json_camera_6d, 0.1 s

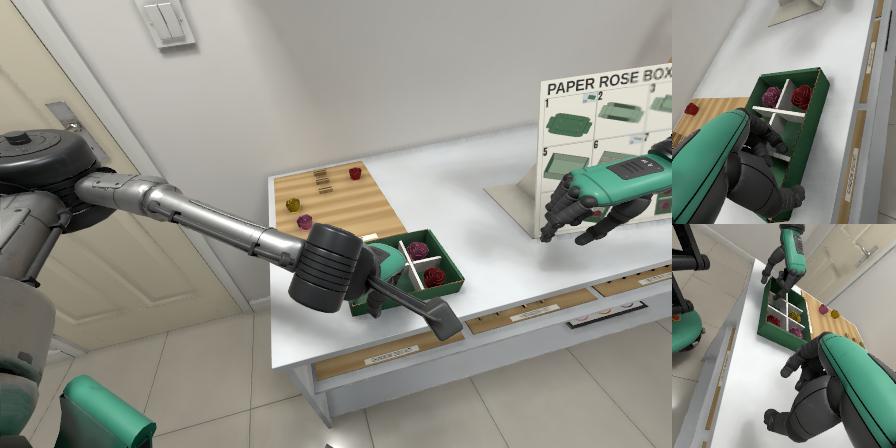R 369 21 387, -4 73 68, -100 -8 3, 25, tips 14 19 125, 15 75 125, 7 43 74, -10 40 66, -22 40 59. L 81 122 403, 10 73 68, -56 60 -57, 26, tips 15 -18 125, 15 -75 126, 6 -43 74, -10 -40 66, -21 -39 59. Base. Head 23 29. Camera 1190, -10 -73 -68
{"right": {"position": [0.369, 0.021, 0.387], "rotation": [-0.076, 0.680, -0.729, -0.996, -0.082, 0.027], "gripper": 0.025, "thumb": [0.014, 0.019, 0.125], "index": [0.015, 0.075, 0.125], "middle": [0.007, 0.043, 0.074], "ring": [-0.010, 0.040, 0.066], "little": [-0.022, 0.040, 0.059]}, "left": {"position": [0.081, 0.122, 0.403], "rotation": [0.823, 0.324, -0.466, -0.559, 0.603, -0.569], "gripper": 0.026, "thumb": [0.015, -0.018, 0.125], "index": [0.015, -0.075, 0.126], "middle": [0.006, -0.043, 0.074], "ring": [-0.010, -0.040, 0.066], "little": [-0.021, -0.039, 0.059]}, "base": [0.000, 0.000, 0.000], "head": [0.403, 0.510]}

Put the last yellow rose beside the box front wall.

{"right": {"position": [0.369, 0.021, 0.387], "rotation": [-0.076, 0.680, -0.729, -0.996, -0.082, 0.027], "gripper": 0.025, "thumb": [0.015, 0.019, 0.125], "index": [0.015, 0.075, 0.125], "middle": [0.006, 0.043, 0.074], "ring": [-0.010, 0.041, 0.066], "little": [-0.022, 0.040, 0.059]}, "left": {"position": [0.082, 0.115, 0.397], "rotation": [0.823, 0.324, -0.466, -0.559, 0.603, -0.569], "gripper": 0.025, "thumb": [0.015, -0.018, 0.125], "index": [0.015, -0.075, 0.125], "middle": [0.007, -0.043, 0.074], "ring": [-0.010, -0.040, 0.066], "little": [-0.021, -0.039, 0.059]}, "base": [0.000, 0.000, 0.000], "head": [0.403, 0.510]}
